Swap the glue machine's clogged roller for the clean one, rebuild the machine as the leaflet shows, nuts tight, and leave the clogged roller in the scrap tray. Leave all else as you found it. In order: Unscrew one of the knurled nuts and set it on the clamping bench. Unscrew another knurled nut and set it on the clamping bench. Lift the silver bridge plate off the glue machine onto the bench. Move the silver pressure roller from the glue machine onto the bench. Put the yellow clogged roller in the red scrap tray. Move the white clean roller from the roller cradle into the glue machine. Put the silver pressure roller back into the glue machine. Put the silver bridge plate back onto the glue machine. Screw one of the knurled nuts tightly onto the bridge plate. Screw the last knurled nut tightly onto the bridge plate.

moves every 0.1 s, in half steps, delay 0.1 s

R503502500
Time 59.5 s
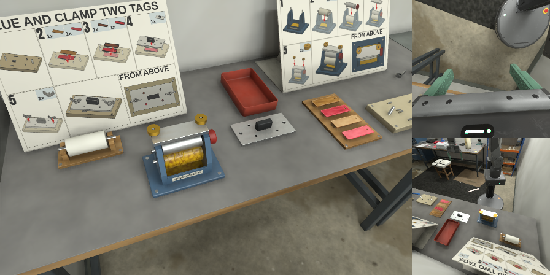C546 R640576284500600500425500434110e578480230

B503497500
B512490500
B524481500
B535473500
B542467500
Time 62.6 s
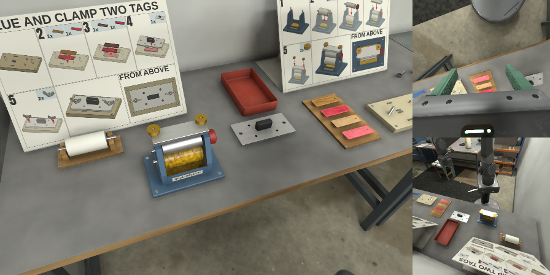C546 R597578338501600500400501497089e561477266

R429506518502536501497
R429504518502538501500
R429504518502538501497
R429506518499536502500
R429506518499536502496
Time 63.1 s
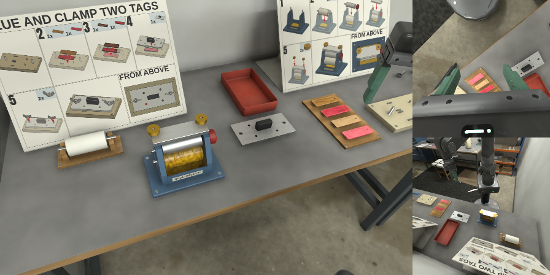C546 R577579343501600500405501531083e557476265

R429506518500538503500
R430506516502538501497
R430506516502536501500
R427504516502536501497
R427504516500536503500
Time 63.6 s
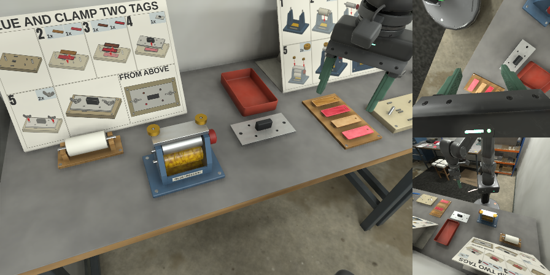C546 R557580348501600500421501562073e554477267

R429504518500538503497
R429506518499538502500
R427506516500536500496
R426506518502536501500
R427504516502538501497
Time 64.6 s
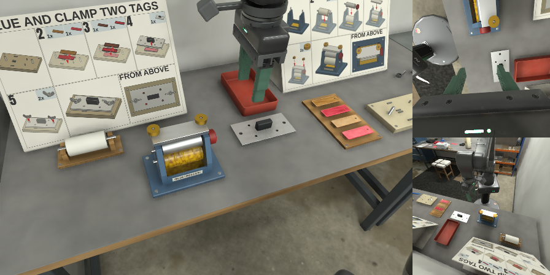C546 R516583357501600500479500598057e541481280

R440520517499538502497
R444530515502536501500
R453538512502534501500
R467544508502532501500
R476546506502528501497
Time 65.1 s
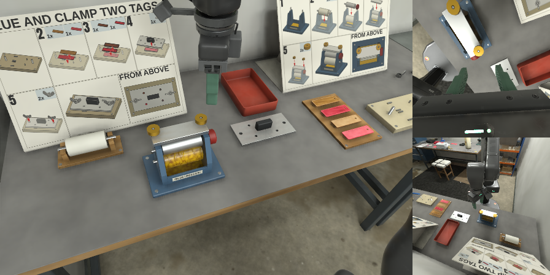C546 R500591361500600500513500599054e532485288

R483540504500522500500
R487534502499518502500
R492526503500514503500
R496520502502508501500
R500510500500504500500
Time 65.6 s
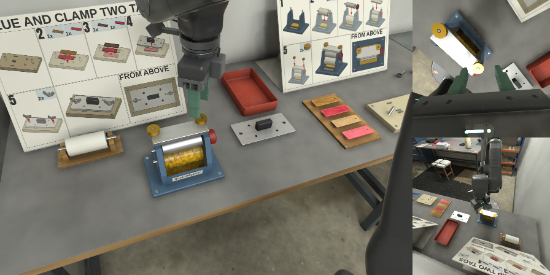C546 R496600362500600500531500595051e527488292

R502502501500502500503
R503500500
hold
R503500500500500500496
hold
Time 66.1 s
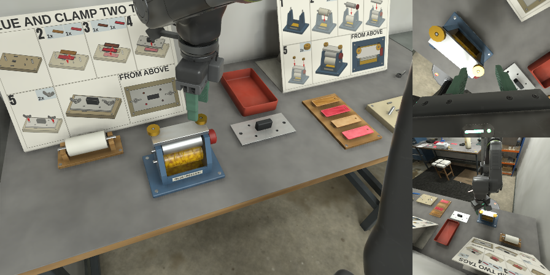C546 R495601362500600500532500595054e527488292

hold
R503502500500500500506
hold
hold
hold
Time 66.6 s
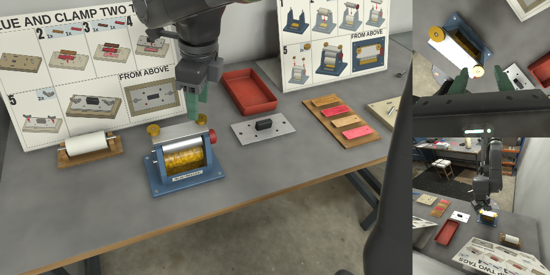C546 R495601362500600500532500595050e527488293

R506500500
hold
R506500500
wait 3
R505504494499500502497
R508508488500500503490
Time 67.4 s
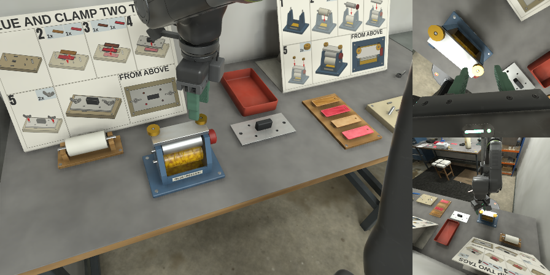C546 R496601362500600500532500595050e527488292

R509512487
R508516488500498500500
R507520492500498500495
R505520497
R504518498
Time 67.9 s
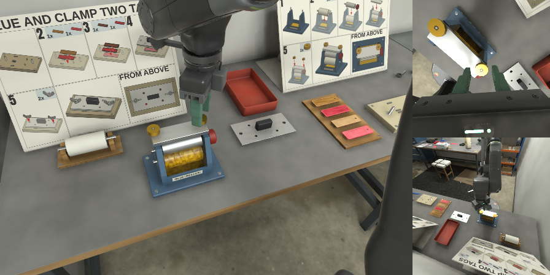C546 R497605359499600500531500595040e527488293

R503514500
R503508500
R503502500500500500503
hold
R503500500500500500496
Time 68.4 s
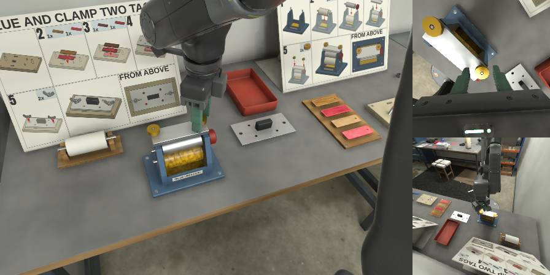C546 R497607359500600500531500595044e526489293

hold
hold
R502500501499500502494
R502500501499500502460
hold
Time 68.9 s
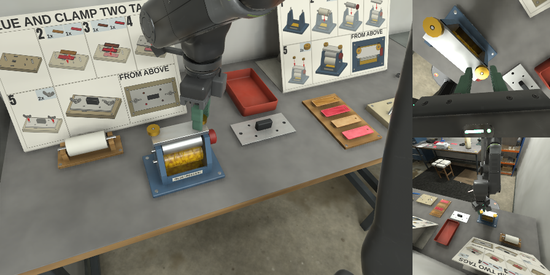C546 R497607359499600499532501595026e526489294

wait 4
R503502500500494500500
R503500500500484500500
R503500500500472500500
R503500500500464500500
R503502500500456500500
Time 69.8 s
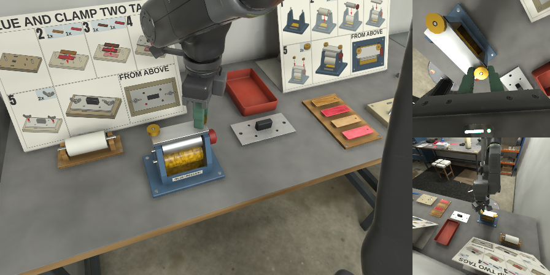C546 R497607360499600499517501598026e526489294

R503502500500446500500
R503502500502432501500
R503502500502422501500
R503502500502418501500
R503502500502416501500
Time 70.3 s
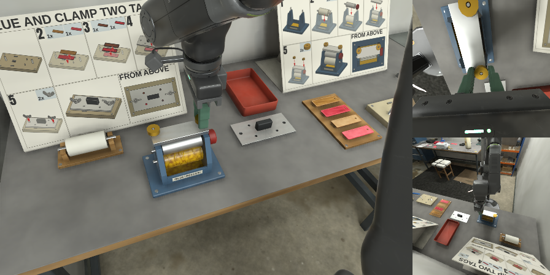C546 R497607360500600499459501591026e526489294

R503502500502416501500
R503500500502416501500
R503500500502416501500
R503500500502418501500
R503500500502428501500
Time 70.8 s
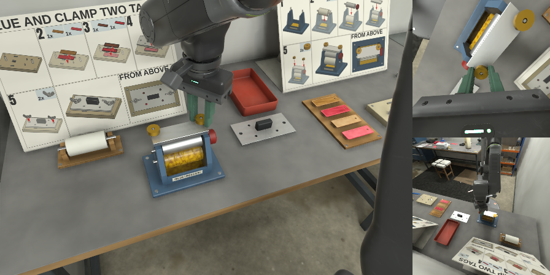C546 R497607360500600499406500535026e526489294

R503500500502440501500
R503500500502452501500
R503500500500462503500
R503500500500470503500
R503500500500478500500
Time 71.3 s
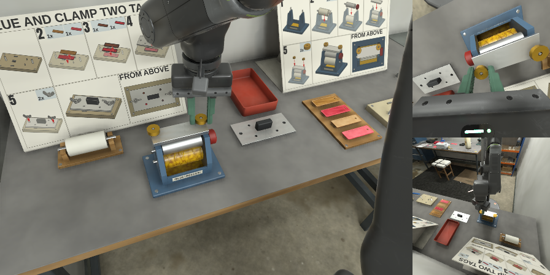C546 R497607360500600500401500487026e526489294

hold
hold
R504500498500488500500
R504498498500476500500
R504498498500472500500
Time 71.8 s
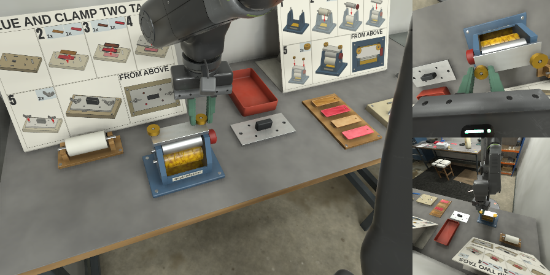C546 R497607360500600500403500474026e526489294

R504498498499470502500
R504498498499460502500
R503498500500448500500
R504498498502430501500
R504498498502416501500
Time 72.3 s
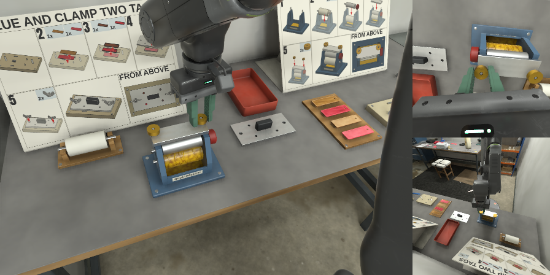C546 R497607360500600500421500439026e526489293

R504498498500410500500
R504498498500408500500
R504498498500408500500
R504498498500408500500
R503498500500408500500
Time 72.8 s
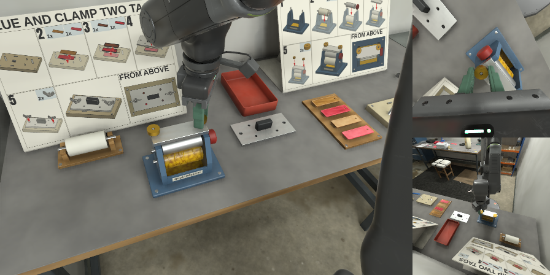C546 R497607360500600500493500400026e527489293

R503498500500408500500
R503498500500408500500
R503500500500408500500
R504500498500410500500
R504500498500410500500
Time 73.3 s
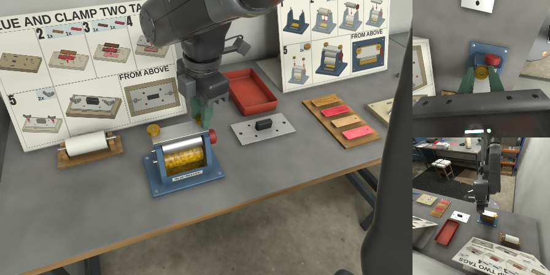C546 R497607360500600500571500430026e526489294

R504500498502408501500
R504500498502410501500
R504500498502422501500
R504500498500438500500
R504500498500456500500
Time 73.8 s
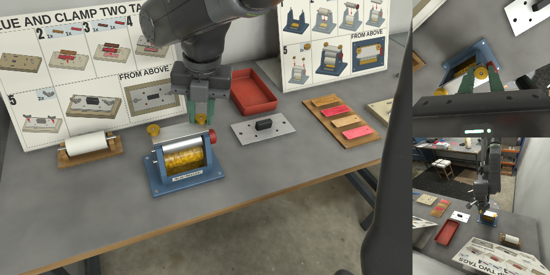C546 R497607359500600500600500500026e526489294

R504500498500468500500
R504500498500482500500
hold
hold
R504500498500502500514
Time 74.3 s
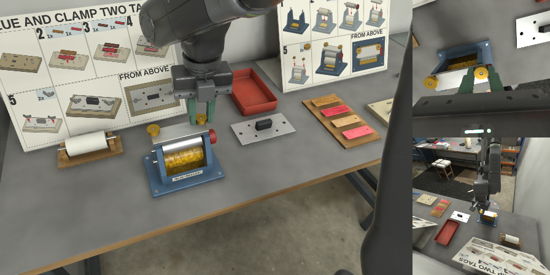C546 R497607359500600500598500520026e526489294

R504500498500502500509
hold
hold
hold
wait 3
R503500500500504500500
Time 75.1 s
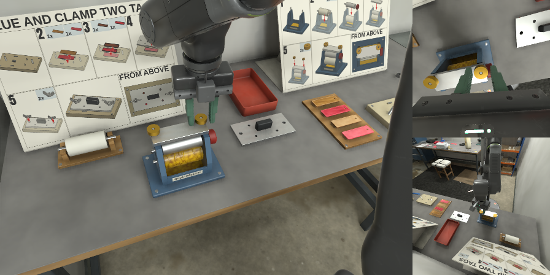C546 R497607359500600500598500520035e526489293

R503500500500522500500
R503500500499548502500
R503500500499576502500
R503500500500596500500
R503502500500604500500
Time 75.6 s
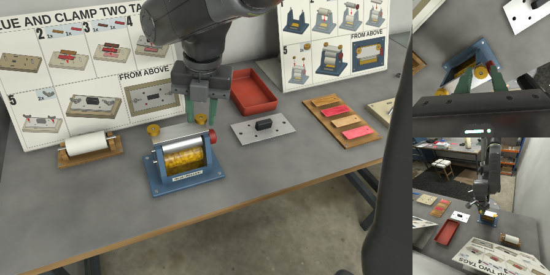C546 R497607359499600500594500467035e526489294

R503502500500606500500
R504500501500608500500
R503500500500608500500
R503500500500608500500
R503500500500606500500
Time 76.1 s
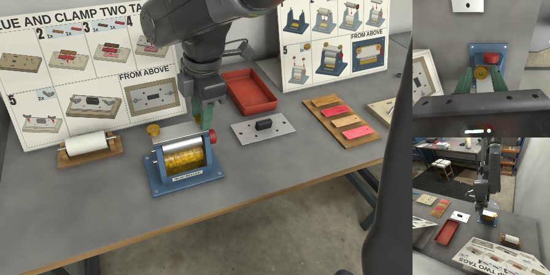C546 R497607359500600500523500403035e526489293

R503500500500606500500
R503500500499608502500
R503502500499608502500
R504502501498606499500
R503500500498606499500
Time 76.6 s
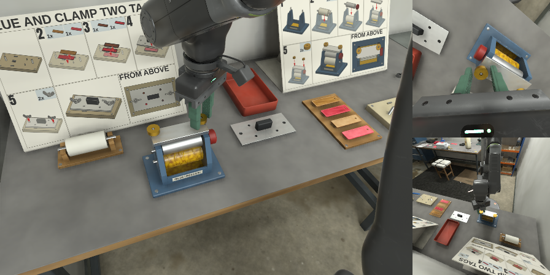C546 R497607360500600500430500428035e526489294

R503500500500608500500
R503500500500608500500
R503500500499606502500
R503500500499606502500
R503500500500608500500
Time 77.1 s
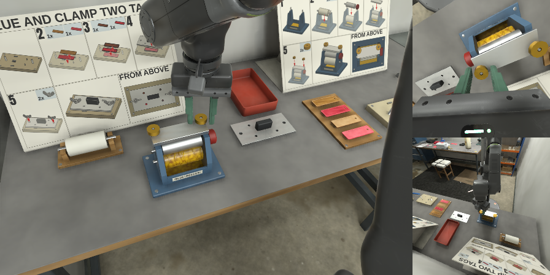C546 R497607360500600499402500520035e526489294

R503500500500608500500
R503500500500606500500
R503500500500606500500
R503500500500608500500
R503500500500608500500
